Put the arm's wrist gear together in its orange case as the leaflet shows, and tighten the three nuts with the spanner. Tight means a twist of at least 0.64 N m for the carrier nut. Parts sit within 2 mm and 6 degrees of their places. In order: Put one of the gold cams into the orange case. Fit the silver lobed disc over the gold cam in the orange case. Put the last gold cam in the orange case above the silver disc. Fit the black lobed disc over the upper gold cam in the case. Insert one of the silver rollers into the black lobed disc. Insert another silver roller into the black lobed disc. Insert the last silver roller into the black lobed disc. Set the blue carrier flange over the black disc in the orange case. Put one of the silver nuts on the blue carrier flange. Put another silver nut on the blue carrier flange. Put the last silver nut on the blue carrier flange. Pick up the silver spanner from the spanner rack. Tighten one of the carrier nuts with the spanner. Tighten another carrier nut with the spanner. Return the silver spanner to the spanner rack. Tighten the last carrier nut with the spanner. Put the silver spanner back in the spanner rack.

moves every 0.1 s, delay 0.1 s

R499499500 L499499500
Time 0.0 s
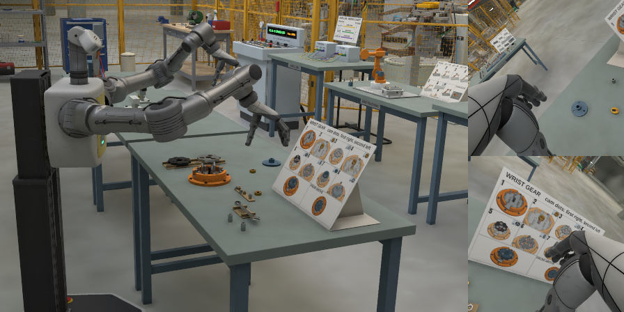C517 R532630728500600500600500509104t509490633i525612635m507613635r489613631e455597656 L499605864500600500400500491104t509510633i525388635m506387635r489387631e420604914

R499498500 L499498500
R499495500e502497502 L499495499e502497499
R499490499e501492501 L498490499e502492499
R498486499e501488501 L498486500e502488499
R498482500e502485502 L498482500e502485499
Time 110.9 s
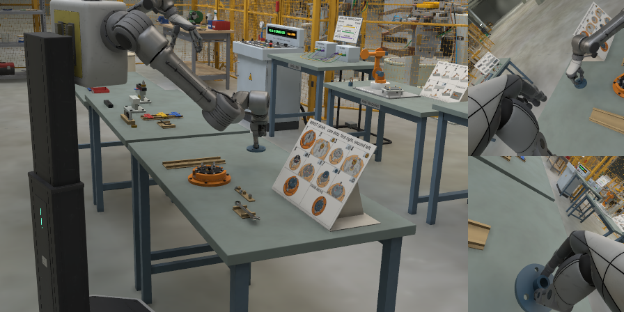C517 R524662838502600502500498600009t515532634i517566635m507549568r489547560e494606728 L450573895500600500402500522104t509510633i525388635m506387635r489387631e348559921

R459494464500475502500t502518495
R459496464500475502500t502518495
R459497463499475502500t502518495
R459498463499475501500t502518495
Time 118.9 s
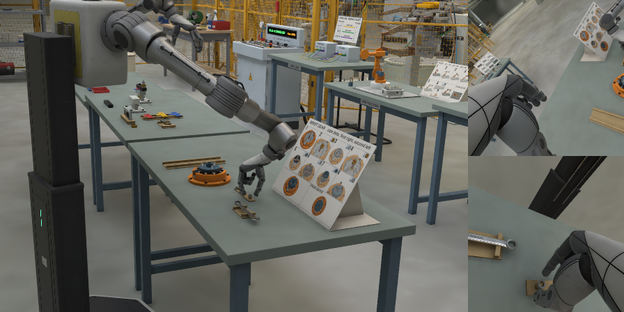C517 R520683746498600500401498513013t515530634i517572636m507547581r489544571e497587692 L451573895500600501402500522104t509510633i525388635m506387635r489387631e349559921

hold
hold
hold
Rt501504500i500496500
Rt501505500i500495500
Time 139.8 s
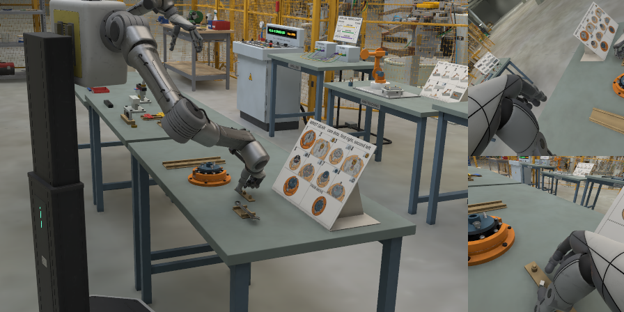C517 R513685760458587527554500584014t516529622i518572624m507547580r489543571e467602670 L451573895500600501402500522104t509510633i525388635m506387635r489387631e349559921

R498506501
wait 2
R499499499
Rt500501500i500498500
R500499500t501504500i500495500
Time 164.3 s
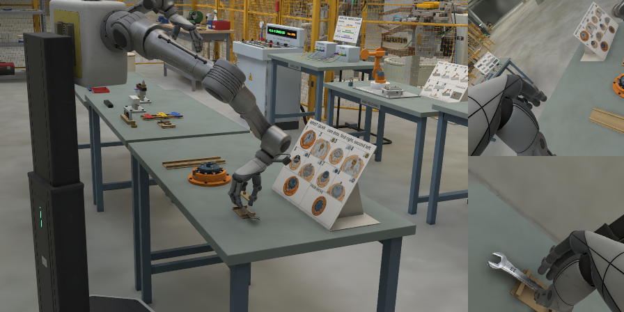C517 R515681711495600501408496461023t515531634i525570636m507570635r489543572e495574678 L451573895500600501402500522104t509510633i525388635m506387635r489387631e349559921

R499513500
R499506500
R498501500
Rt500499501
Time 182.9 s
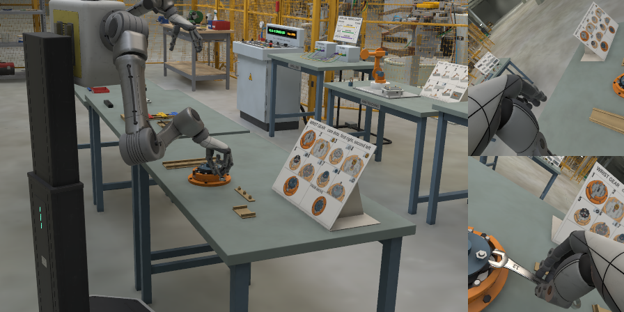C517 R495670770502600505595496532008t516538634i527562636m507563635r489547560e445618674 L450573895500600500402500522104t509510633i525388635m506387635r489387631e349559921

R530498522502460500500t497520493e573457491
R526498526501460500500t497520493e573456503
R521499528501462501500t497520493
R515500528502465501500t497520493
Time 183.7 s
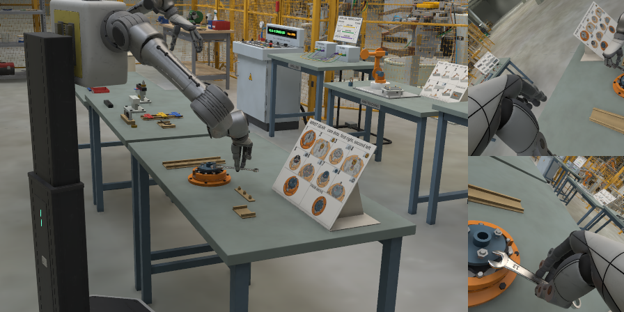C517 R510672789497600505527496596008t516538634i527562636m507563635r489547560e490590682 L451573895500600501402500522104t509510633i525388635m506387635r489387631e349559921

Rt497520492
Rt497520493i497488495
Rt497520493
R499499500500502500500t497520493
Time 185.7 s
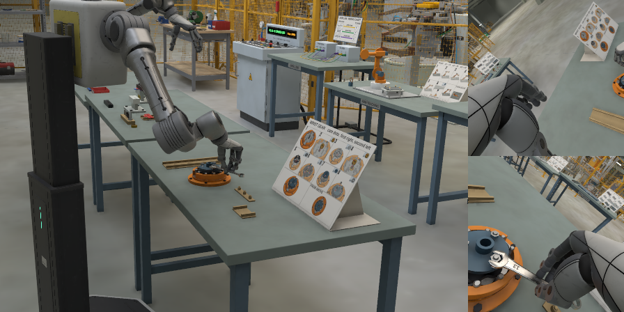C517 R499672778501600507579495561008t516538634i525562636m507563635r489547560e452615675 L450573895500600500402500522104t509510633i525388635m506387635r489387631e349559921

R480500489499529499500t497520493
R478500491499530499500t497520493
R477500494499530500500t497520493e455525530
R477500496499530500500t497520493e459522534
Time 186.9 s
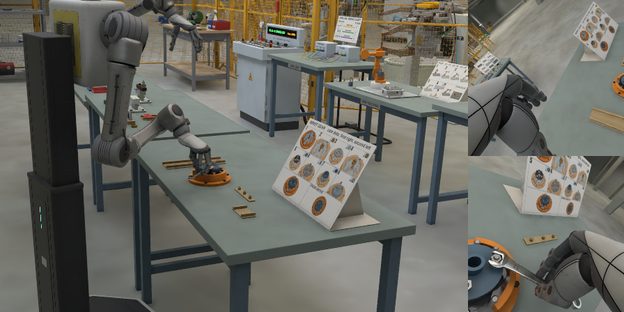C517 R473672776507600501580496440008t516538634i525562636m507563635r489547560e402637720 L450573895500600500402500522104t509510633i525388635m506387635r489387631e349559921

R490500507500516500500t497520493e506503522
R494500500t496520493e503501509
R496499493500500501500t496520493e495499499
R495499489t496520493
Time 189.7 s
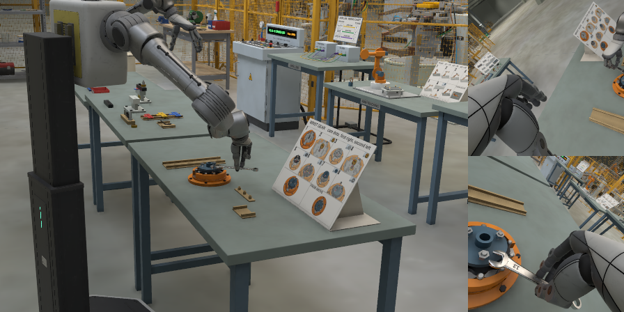C517 R510672790497600506528495596008t516538634i525562636m507563635r489547560e489591682 L451573895500600501402500522104t509510633i525388635m506387635r489387631e349559921

R493499500500499501500t496520493
R490499500t496520493
R491499499t496520493
R492499499500501500500t496520493
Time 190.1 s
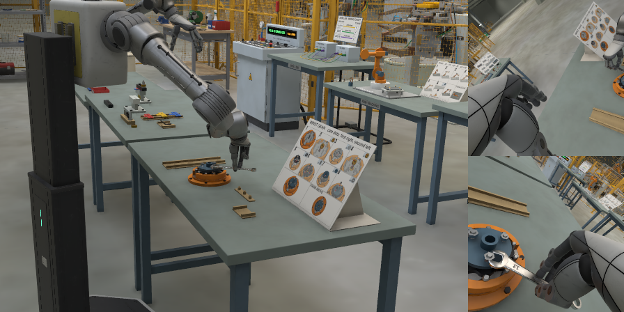C517 R507672790496600506526496596008t516538634i526562636m507563635r489547560e488592682 L451573895500600501402500522104t509510633i525388635m506387635r489387631e349559921

R494499495500506500500t496520493
R495499491500512500500t496520493
R495499487500518499500t496520493
R492499484500523499500t496520493
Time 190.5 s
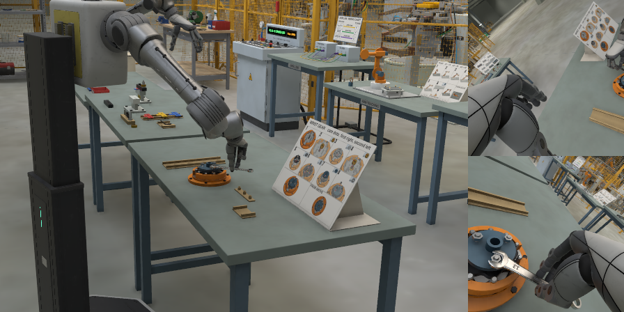C517 R505672788496600506538496592008t516538634i526562636m507563635r489547560e479598678 L451573895500600500402500522104t509510633i525388635m506387635r489387631e349559921

R490500482500526500500t496520493
R488500482500528500500t496520493e453531495
R485500483499530499500t495520493e451532500
R483500485499530499500t495520493
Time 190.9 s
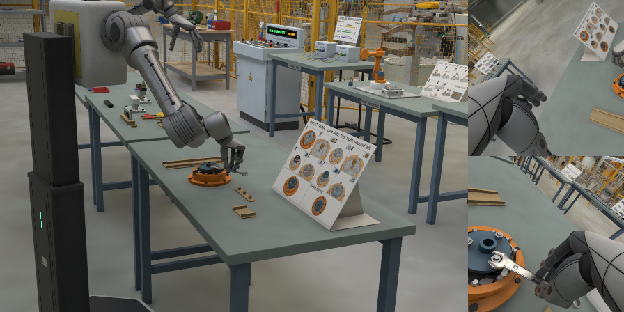C517 R501672780498600507571496571008t516538634i526562636m507563635r489547560e459611674 L450573895500600500402500522104t509510633i525388635m506387635r489387631e349559921

R481500487499530500500t495520493
R480500488499530500500t495520493
R479500491499530499500t495520493
R478500493499530499500t495520493e454526529
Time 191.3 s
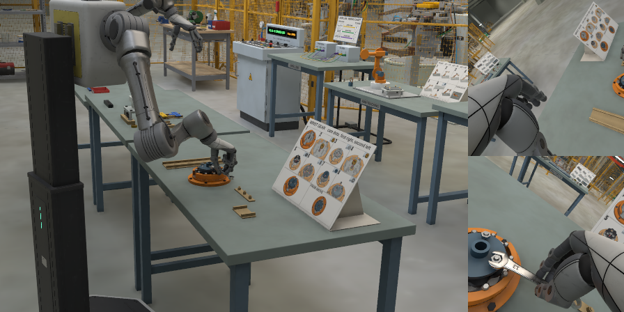C517 R493672775501600507594497533008t516538634i526562636m507563635r489547560e436624680 L451573895500600500402500522104t509510633i525388635m506387635r489387631e349559921

R477500496499530500500t495520493e458523533
R477500498499529500500t495520493e459521537
R478500500499529500500t495520493e461519542
R477500503499530500500t495520493e464517545
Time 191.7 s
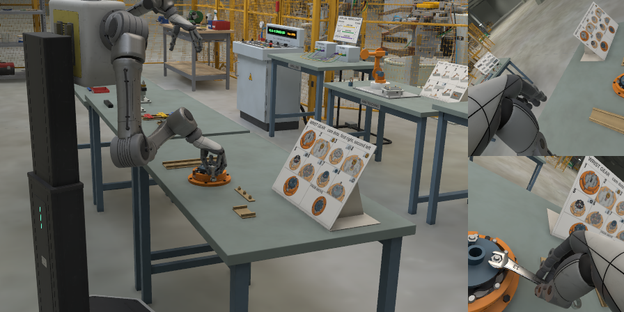C517 R483672773504600505599497484008t516538634i526562636m507563635r489547560e418632695 L450573895500600500402500522104t509510633i525388635m506387635r489387631e349559921

R477500506499530500500t495520493e468514548
R479500508499529500500t495520493e472510550
R481500509499528500500t495520493e477507549
R483500510499525500500t495520493
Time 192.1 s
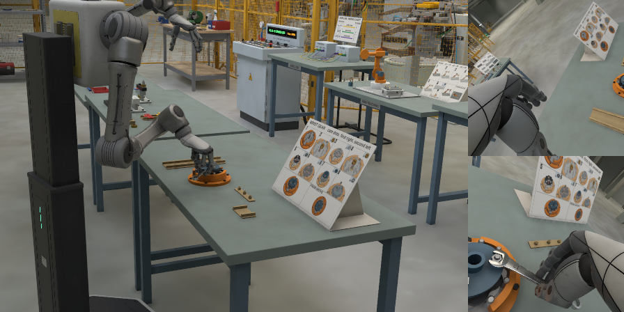C517 R475672775506600503586496448008t516538634i526562636m507563635r489547560e405637714 L450573895500600501402500522104t509510633i525388635m506387635r489387631e349559921

R486500509500521500500t495520493
R490499507500516501500t495520493e497501526
R494499500t495519493e504501508
R497499493499500500500t495519493
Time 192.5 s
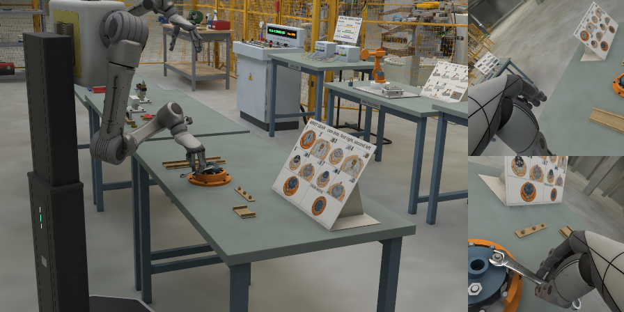C517 R470672779506600501568497427008t516538634i526562636m507563635r489547560e402637724 L450573895500600500402500522104t509510633i525388635m506387635r489387631e349559921

R496499488t495519493
R496498487500497500500t495519493
R502495485500489500500t495519493
R513492483500479500500t495519493
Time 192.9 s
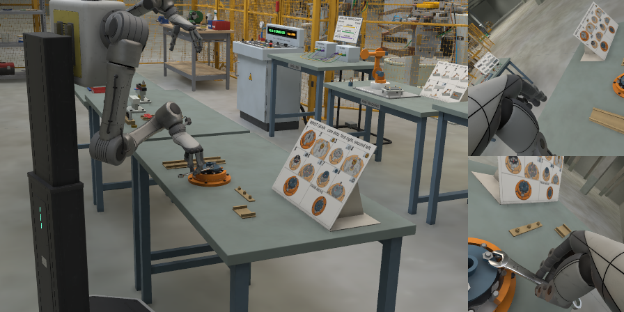C517 R468672774506600500571496430008t516538634i526562636m507563635r489547560e402636717 L450573895500600500402500522104t509510633i525388635m506387635r489387631e349559921

R524495483501470500500t495519493e530494446
R533498485501463500500t495519493e542488438
R537499489501460500500t495519493e550481438
R537499495501460500500t495519493e555475443
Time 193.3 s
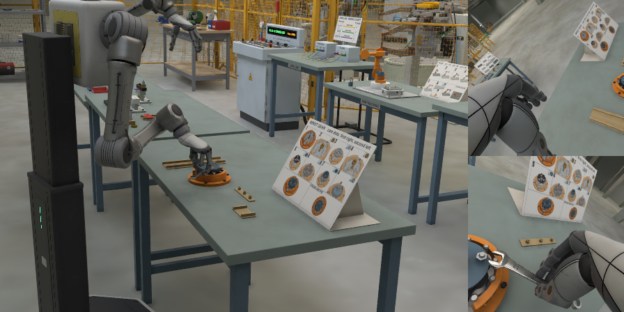C517 R480670768505600503595496470008t516538634i526562636m507563635r489547560e418631692 L450573895500600500402500522104t509510633i525388635m506387635r489387631e349559921

R536499501501460500500t495519493e560471450
R536498508501459500500t495519493e565466459
R535498513501459500500t495519493e568462469
R533498517502460500500t495519493e570459479
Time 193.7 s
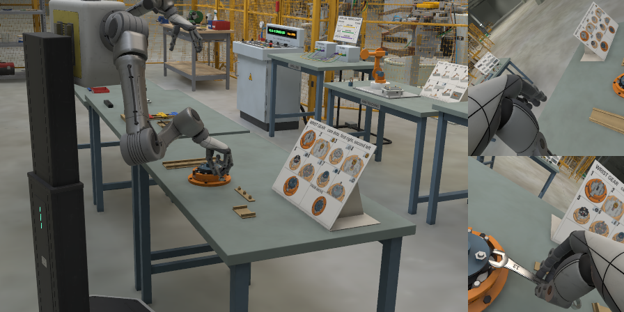C517 R495670770502600504595497530008t516538634i526562636m507563635r489547560e445618675 L450573895500600501402500522104t509510633i525388635m506387635r489387631e349559921

R530499523502459501500t495519493
R526498526502460501500t495519493
R521498528502462500500t495519493
R515499528502465500500t495519493
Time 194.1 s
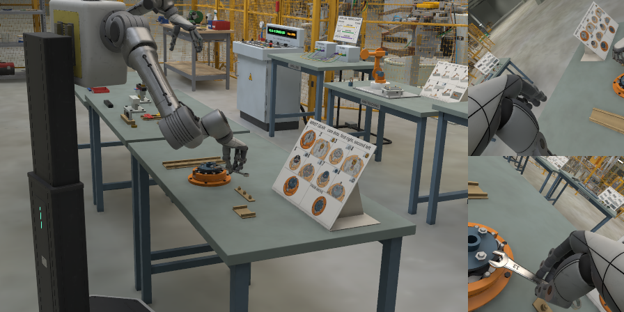C517 R507671780498600505562497578008t516538634i526562636m507563635r489547560e474600675 L451573895500600501402500522104t509510633i525388635m506387635r489387631e349559921

R507501525501471501500t495519493
R501502519501479501500t495519493
R499501510501488501500t495519493
R499499503t495519493
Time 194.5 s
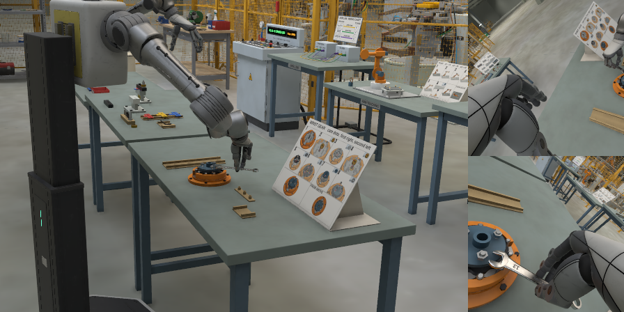C517 R510672790496600505527497596008t516538634i526562636m507563635r489547560e489591683 L451573895500600501402500522104t509510633i525388635m506387635r489387631e349559921

R499498500501500500500t495519493
Rt495519493
Rt495519493
R499499500t495519493
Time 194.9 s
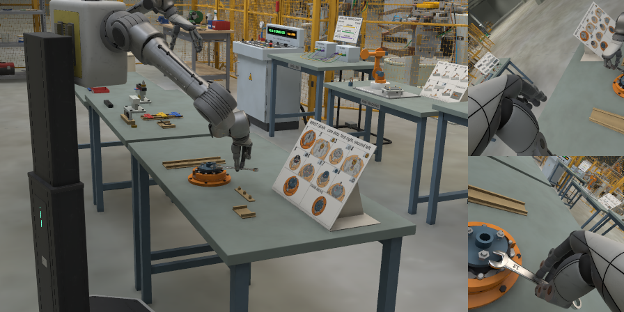C517 R510672790496600505527496596008t516538634i526562636m507563635r489547560e489591683 L450573894500600501402500522104t509510633i525388635m506387635r489387631e349559921

R497499500t495519493
R495499499t494519493
R493499499t494519493
R491499499t494519493
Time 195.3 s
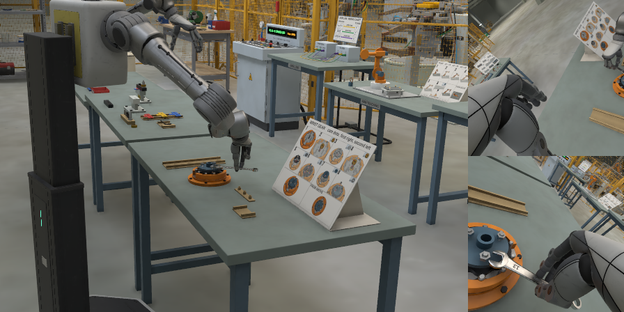C517 R508672790496600505527496596008t516538634i526562636m507563635r489547560e488591682 L451573895500600501402500522104t509510633i525388635m506387635r489387631e349559921

R491499499t494519493
R493499498500502500500t494519493
R494499495500507500500t494519493
R495499491500512500500t494519493
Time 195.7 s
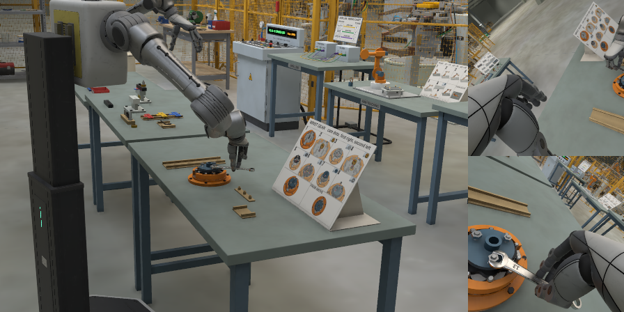C517 R506672789496600505529496596008t516538634i526562636m507563635r489547560e485594680 L451573895500600501402500522104t509510633i525388635m506387635r489387631e349559921

R494499486500518500500t494519493i499490496
R492500484500522500500t494519493
R489501482500526500500t494519493
R487500482500529499500t494519493e451532494
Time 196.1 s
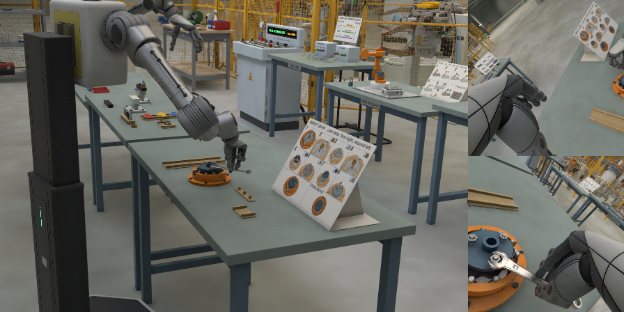C517 R503672784497600507555496584008t516538634i527562636m507563635r489547560e469605675 L451573895500600500402500522104t509510633i525388635m506387635r489387631e349559921

R485500483500530499500t494519492
R483500485500529499500t494519493
R481500487499529500500t494519493
R479500489499530500500t494519493
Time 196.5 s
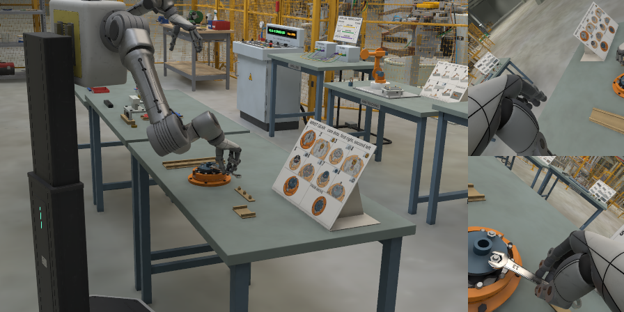C517 R497672777500600508585496552008t516538634i527562636m507563635r489547560e447618676 L450573895500600500402500522104t509510633i525388635m506387635r489387631e349559921

R478500491499530500500t495519493e452528524
R478500493499529499500t495519493e456525528
R478500496499529499500t495519493e457524533
R477500499499529500500t495519493e459522539
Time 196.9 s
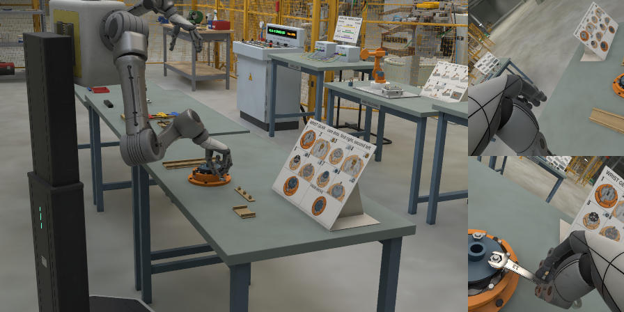C517 R489672773503600507599496511008t516538634i527562636m507563635r489547560e426629686 L450573895500600500402500522104t509510633i525388635m506387635r489387631e349559921

R477500501499529500500t495519493e461519542
R476500503499530500500t495519493e464516545
R477500506499530500500t495519493e468513548
R478500508500529500500t495519493e472510550
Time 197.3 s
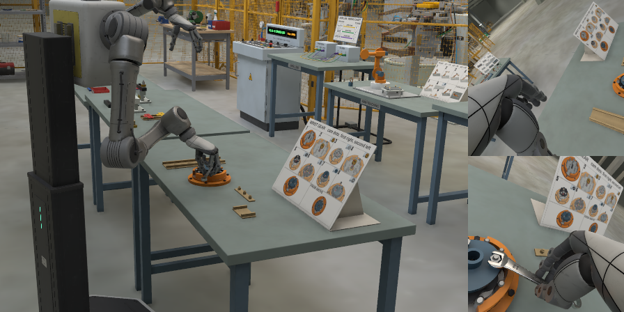C517 R479672773506600504594496467008t516538634i527562636m507563635r489547560e410635704 L450573895500600501402500522104t509510633i525388635m506387635r489387631e349559921

R481500510500527501500t495519493e476507549
R483499511499525501500t495519493i497490496e482504547
R487500510499520500500t495519493e489501539
R491500507500515500500t495519493e498501525
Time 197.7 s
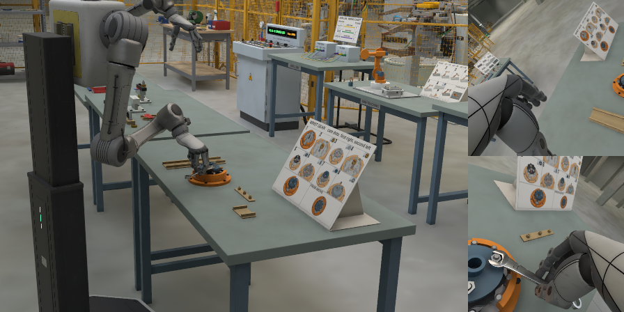C517 R471672777507600502574496433008t517538634i527562636m507563635r489547560e401637722 L450573895500600500402500522104t509510633i525388635m506387635r489387631e349559921

R494500500t495519493i498489496e502501508
R496500493500500500500t495519493
R495499488t495519493
R496497487500497500500t495519493
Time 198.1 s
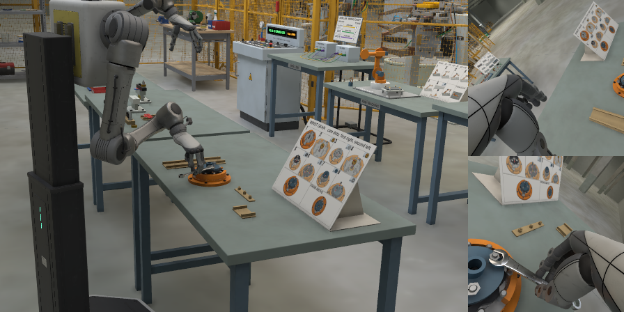C517 R469673777507600501568496427008t516538634i527562635m507563635r489547560e400637722 L451573895500600500402500522104t509510633i525388635m506387635r489387631e349559921

R503494485500489501500t495519493
R513492484500479500500t495519493
R524495483500470500500t495519493e530494446
R533498484500463500500t495519493e543488438
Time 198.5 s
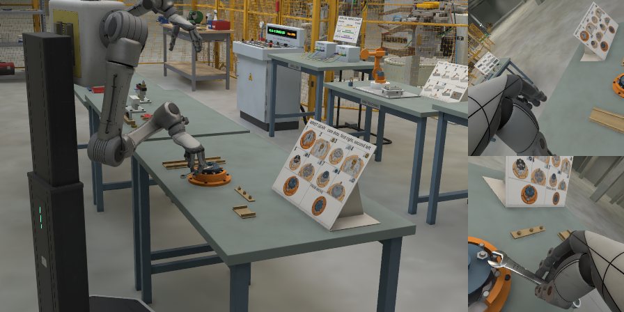C517 R472670771506600502583496444008t516538634i527562635m507563635r489547560e406635706 L450573895500600500402500522104t509510633i525388635m506387635r489387631e349559921

R537499489501460500500t495519493e551482437
R537499495501460500500t495519493e556476442
R538498501501459500500t496519493e561471450
R537498507501459500500t496519493e565466458
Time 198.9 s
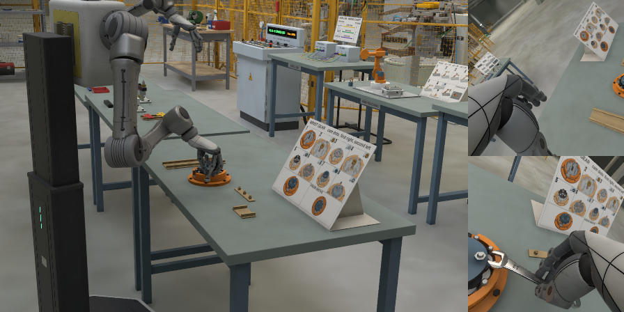C517 R487671767504600504600496499008t516538634i527562635m507563635r489547560e430625681 L451573895500600501402500522104t509510633i525388635m506387635r489387631e349559921

R535498513502460500500t496519493e568462468
R533498518502460500500t496519493e571459479
R530498523502459500500t496519493
R526498527502459500500t496519493
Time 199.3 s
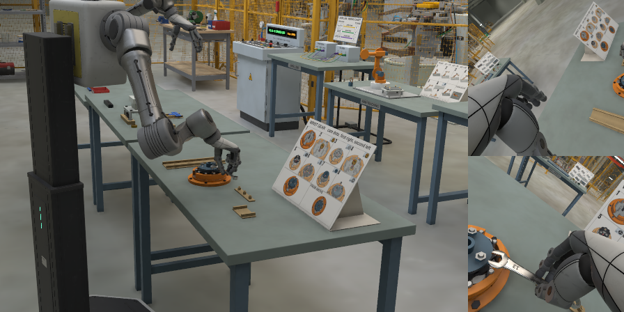C517 R502671774500600506583497556008t516538634i527562635m507563635r489547560e460609672 L451573895500600501402500522104t509510633i525388635m506387635r489387631e349559921

R521499528501462501500t496519493
R516500527501466501500t496519493
R508500524502472500500t496519493
R501501519502478500500t496519493
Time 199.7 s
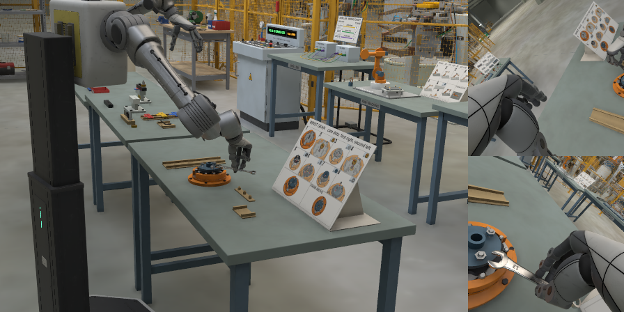C517 R510672786497600505542497591008t516538634i527562635m507563635r489547560e484594680 L451573895500600501402500522104t509510633i525388635m506387635r489387631e349559921

R498501510501488501500t496519493
Rt496519493
Rt496519493
Rt496519493
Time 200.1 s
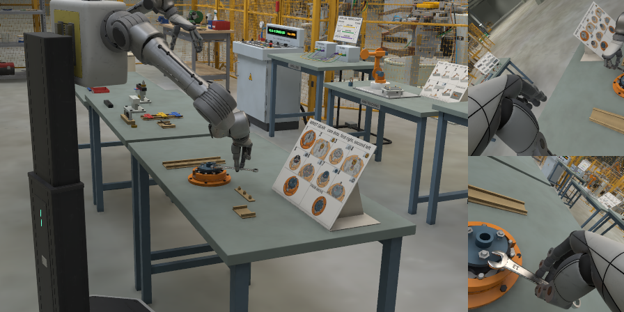C517 R510672790496600505528496596008t516538634i527562635m507563635r489547560e489591682 L451573895500600501402500522104t509510633i525388635m506387635r489387631e349559921

Rt496519493
R500499501500500499500t496519493
R500500502t496519493i497489496
R497500501501500499500t496519493
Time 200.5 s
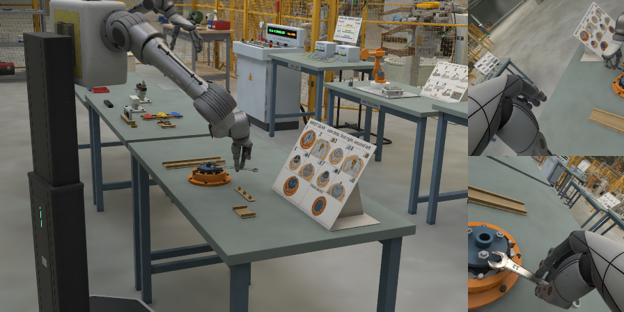C517 R510672790496600506528496596008t516538634i527562635m507563635r489547560e489591683 L451573895500600501402500522104t509510633i525388635m506387635r489387631e349559921

R495499500t496519493
R492499499t497519493
R491499499t497519493
R491499499t497519494
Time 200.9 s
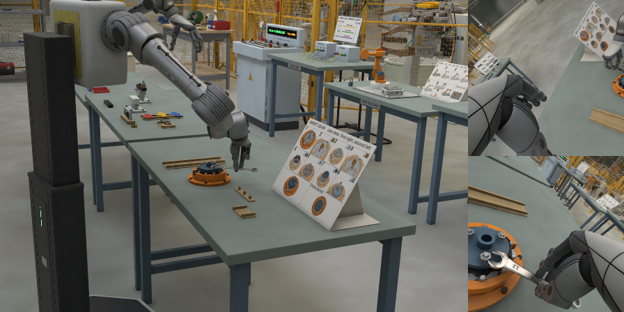C517 R508672790497600506527495596008t516538634i527562635m507563635r489547560e487593682 L451573895500600501402500522104t509510633i525388635m506387635r489387631e349559921

R493499499500501500500t497519494
R494499495500506500500t497519493
R495499491500512500500t497520493
R494499487500518500500t497520493
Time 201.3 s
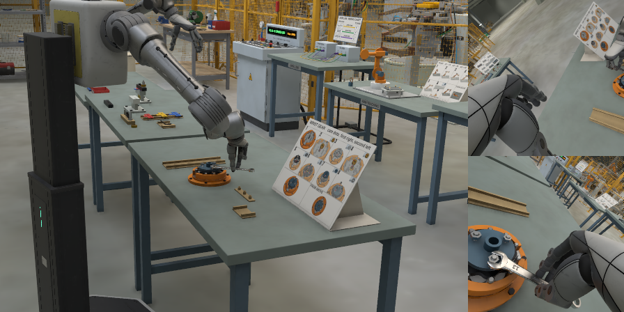C517 R505672789497600506533495594008t516538634i527561635m507563635r489547560e482597679 L451573895500600500402500522104t509510633i525388635m506387635r489387631e349559921

R492500484500523500500t497520493e463526489
R489500482500526499500t497520493
R488499482499528499500t497520493
R485499483499530500500t497520493
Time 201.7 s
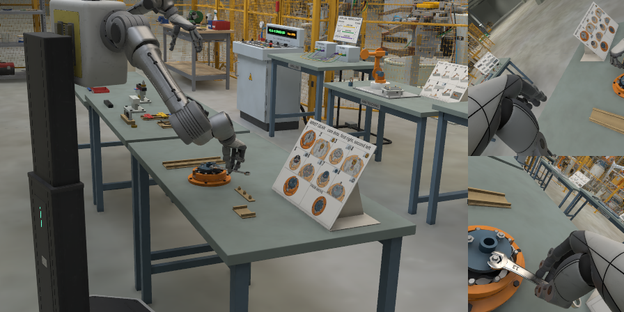C517 R502672782499600507563495577008t516538634i527562635m507563635r489547560e463608674 L451573895500600500402500522104t509510633i525388635m506387635r489387631e349559921

R483501484500530500500t497519493
R481501486500530499500t497520493
R480500488499530499500t497520493e451530519
R480500491499529500500t497520493e455527524
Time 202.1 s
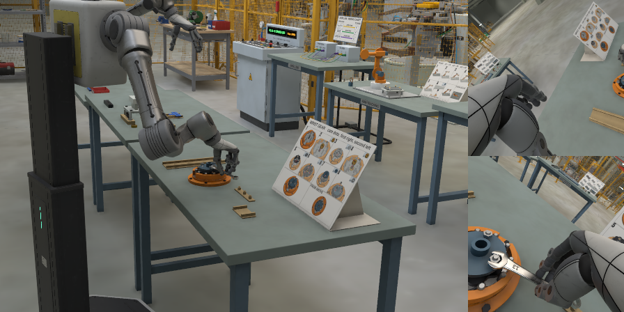C517 R495672776502600507591495542008t516538634i527562635m507563635r489547560e440621678 L451573895500600500402500522104t509510633i525388635m506387635r489387631e349559921

R479500493499529500500t497520493e455525529
R477500495499530499500t497520493e456523534
R477500497499530500500t497520493e459521538
R477500500499530500500t497520493e462518542
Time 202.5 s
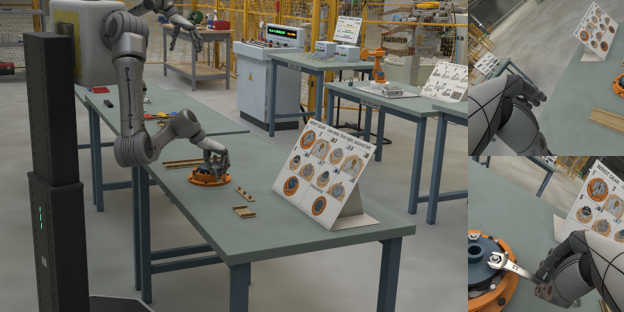C517 R487673773505600505600495500008t516538634i527562635m507563635r489547560e421631691 L451573895500600500402500522104t509510633i525388635m506387635r489387631e349559921

R477500503499529500500t497520493e465515545
R478500505499529500500t497520493e468513548
R479500507499529500500t497520493e472510550
R480500509499528500500t497520493e477507549
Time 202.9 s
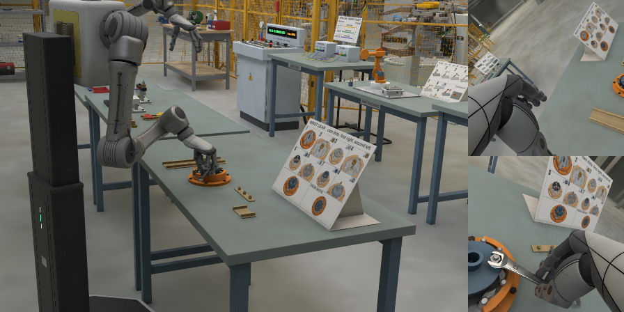C517 R477673774506600503590496457008t516538634i527562635m507563635r489547560e407636710 L450573895500600501402500522104t509510633i525388635m506387635r489387631e349559921

R483500510500525500500t497520493e482504546
R486500509500521500500t497520493e488502538
R490499507500516501500t497520493e498501526
R494499500t498520493i497489496e502500509
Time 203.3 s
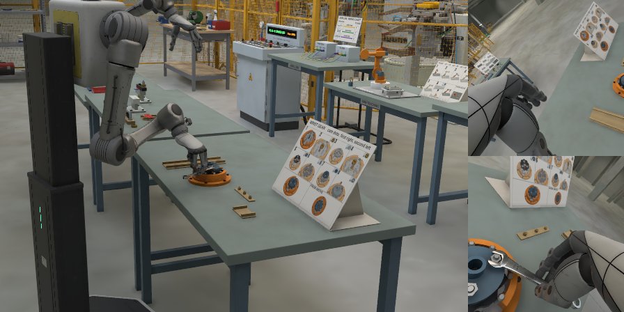C517 R471673778507600500570495429008t516538634i527562635m507563635r489547560e401637725 L450573895500600500402500522104t509510633i525388635m506387635r489387631e349559921

R496500493500500500500t498520493
R495500488t498520493
R496498486500497500500t498519493
R504494485499489500500t498520493
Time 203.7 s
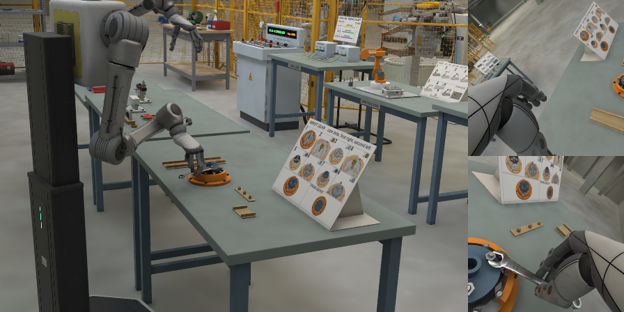C517 R469673775507600500569496427008t516538634i526562636m507563635r489547560e400636720 L450573895500600500402500522104t509510633i525388635m506387635r489387631e349559921

R513492484500480500500t498520493
R524494483500470500500t498520493e530494447
R533498485500463500500t498520493e543489437
R537499490501460500500t498520493e550483438
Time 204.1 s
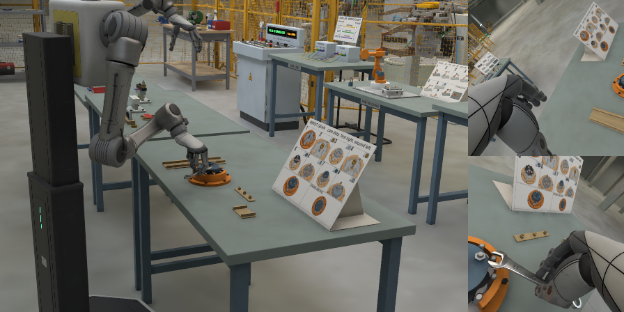C517 R476671769506600501589495456008t516538634i526562636m507563635r489547560e411634699 L450573895500600500402500522104t509510633i525388635m506387635r489387631e349559921

R538499496501459500500t498520493e555477443
R538498502501459500500t498520493e561472450
R537498508501459500500t498520493e565467458
R535498513502460500500t498520493e568463468
